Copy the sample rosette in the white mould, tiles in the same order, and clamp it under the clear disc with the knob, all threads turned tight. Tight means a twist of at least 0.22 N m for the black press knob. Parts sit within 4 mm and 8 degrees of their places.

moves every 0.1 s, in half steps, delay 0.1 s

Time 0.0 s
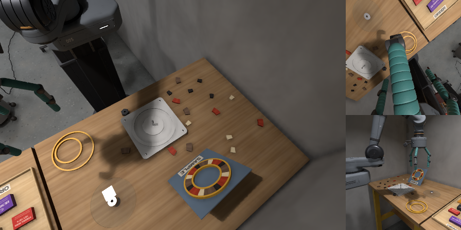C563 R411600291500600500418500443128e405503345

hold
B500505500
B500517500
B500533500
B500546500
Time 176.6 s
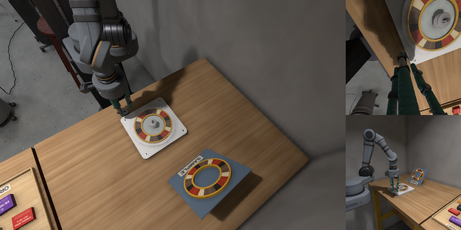C563 R449660337500600500582500443040e447542376

hold
hold
R502508501
R502518501
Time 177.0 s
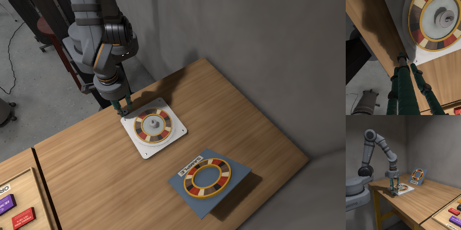C563 R449661337500600500582500443040e447542375

R501518498
R501512498
R500508500e504506500
Re504506505
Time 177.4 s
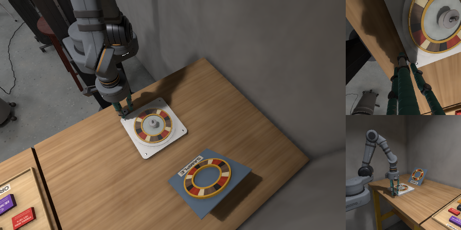C563 R449665337500600500582500443040e448544373

hold
hold
hold
R500500500500498500487
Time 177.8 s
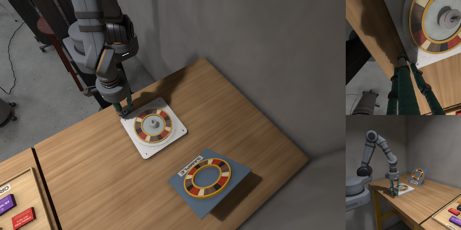C563 R449665337500600500582500443040e448544373

hold
hold
hold
hold
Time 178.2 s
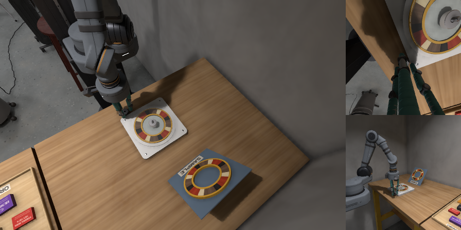C563 R449665337500600500582500443035e448544373

hold
R500500500500500500490
hold
hold
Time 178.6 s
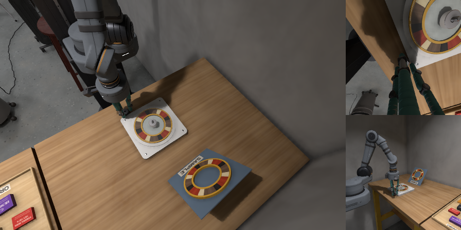C563 R449665337500600500582500443034e448544373

R498500504
R496500507
R492500511
R491500513e501502516
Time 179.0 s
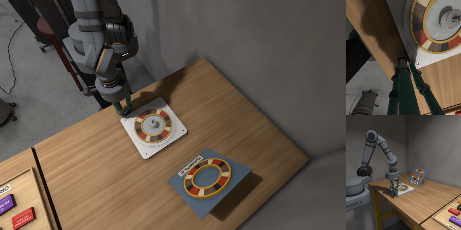C563 R448665339500600500582500443034e447544374

R491500513
R491498513
R494500508
R496500503500500500515
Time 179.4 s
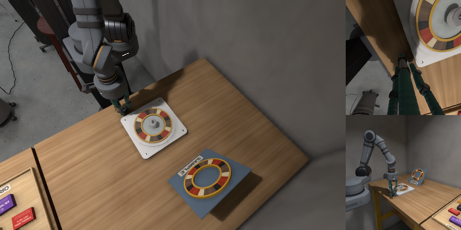C563 R446665341500600500582500443034e447544377

R500500500500500500506
hold
hold
hold
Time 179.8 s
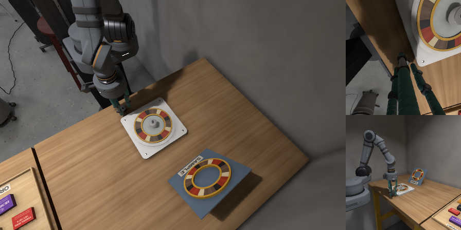C563 R446665341500600500582500443040e447544377

hold
R500506500e503504504
R499510502e503510499
R499510502e501508494
R500508500e501506494
